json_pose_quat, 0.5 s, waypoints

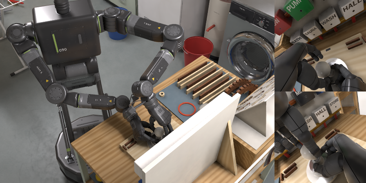R 533 294 917, 38 81 -45, 90 -43 0, 12, tips 15 28 124, 16 66 125, 7 45 63, -10 43 56, -22 42 50. L 541 302 964, 1 -1 -100, -79 -61 0, 54, tips 15 -12 125, 23 -81 126, 7 -82 125, -10 -40 66, -22 -39 59. Base. Camera 1331 5 2107, -67 17 -72, 27 96 -2
{"right": {"position": [0.533, 0.294, 0.917], "rotation": [0.280, -0.721, -0.453, -0.442], "gripper": 0.012, "thumb": [0.015, 0.028, 0.124], "index": [0.016, 0.066, 0.125], "middle": [0.007, 0.045, 0.063], "ring": [-0.010, 0.043, 0.056], "little": [-0.022, 0.042, 0.050]}, "left": {"position": [0.541, 0.302, 0.964], "rotation": [0.003, 0.898, -0.440, 0.004], "gripper": 0.054, "thumb": [0.015, -0.012, 0.125], "index": [0.023, -0.081, 0.126], "middle": [0.007, -0.082, 0.125], "ring": [-0.010, -0.040, 0.066], "little": [-0.022, -0.039, 0.059]}, "base": [0.000, 0.000, 0.000]}

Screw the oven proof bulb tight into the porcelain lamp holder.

{"right": {"position": [0.533, 0.295, 0.914], "rotation": [0.279, -0.719, -0.460, -0.440], "gripper": 0.000, "thumb": [0.014, 0.047, 0.118], "index": [0.018, 0.045, 0.118], "ring": [-0.010, 0.044, 0.056]}, "left": {"position": [0.540, 0.303, 0.961], "rotation": [0.001, 0.990, 0.139, 0.000], "gripper": 0.055, "thumb": [0.016, -0.012, 0.125], "index": [0.024, -0.082, 0.126], "ring": [-0.010, -0.041, 0.065], "little": [-0.021, -0.039, 0.059]}}
